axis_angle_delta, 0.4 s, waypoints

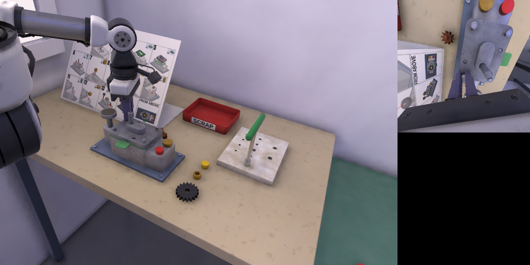R 621 117 99, 0 0 -100, -92 -40 -1, 9. Base. Camera 124 -335 517, 74 34 -58, 46 -88 7

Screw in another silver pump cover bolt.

position: -0.1 0.0 -0.1; rotation: 0.00 0.01 -1.00 50.9; gripper: 0.6
